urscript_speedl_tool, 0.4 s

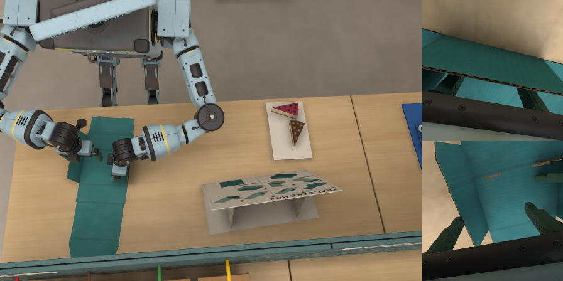R -408 1274 435, 3 100 -1, 100 -3 -4, 110. L -296 1333 415, -30 95 1, -3 0 -100, 85. Base. Camera 2090, 5 93 37, 100 -5 0

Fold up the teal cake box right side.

speedl(in_tool([-0.001, 0.024, -0.011, -0.04, -0.01, -0.02]), a=5) # right
rq_move(0) # right
speedl(in_tool([0.000, 0.000, 0.000, 0.00, 0.00, 0.00]), a=5) # left
rq_move(57) # left
set_base([0.000, 0.000, 0.000])
